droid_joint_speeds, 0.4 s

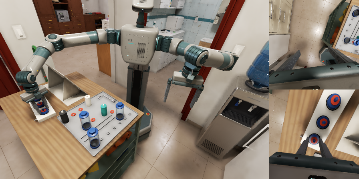R joints 87 52 -107 67 -84 71 -63, 678 -515 57, 0 0 -100, -97 23 0, 44. L joints 95 55 -79 103 -84 103 -131, 587 345 298, 0 0 -100, 0 -100 0, 128. Torso joints 756. Base. Camera 1125 201 727, -79 -15 -60, -24 97 8

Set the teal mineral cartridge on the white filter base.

[0.11, 0.03, 0.01, 0.17, -0.02, 0.10, 0.13, 0.66, 0.00, 0.00, 0.00, 0.00, 0.00, 0.00, 0.00, 0.00, 0.000, 0.000, 0.000, 0.000]
